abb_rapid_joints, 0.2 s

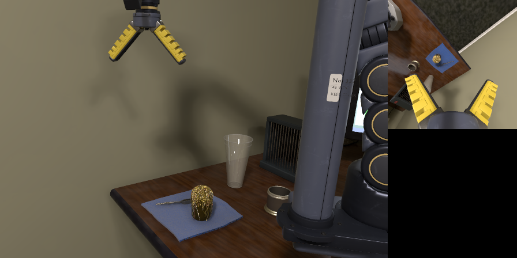R joints -69 8 -3 17 5 30 71, 121 391 380, 0 0 -100, 0 100 0, 88. Camera -459 189 429, 94 18 -28, 19 -98 3
MoveAbsJ [-68.9,7.5,-2.7,16.7,5.0,30.1,71.0], vmax, fine, tool0;
g_MoveTo 88.0;

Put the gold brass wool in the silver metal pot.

! wait
